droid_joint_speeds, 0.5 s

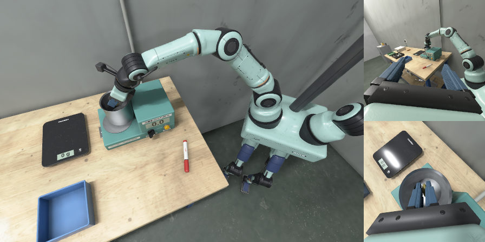R joints 75 21 33 64 139 -50 38, 269 -742 139, 15 -54 -83, -96 -26 0, 12. L joints -16 -3 -23 98 64 94 53, 299 107 366, -2 -100 -7, -93 4 -37, 94. Torso joints 307. Camera 578 -342 663, -53 -18 -83, -38 93 4

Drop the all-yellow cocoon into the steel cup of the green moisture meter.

[0.00, 0.01, 0.00, 0.00, 0.00, 0.00, 0.00, 0.60, 0.00, 0.00, 0.00, 0.00, 0.00, 0.00, 0.00, 0.00, 0.000]
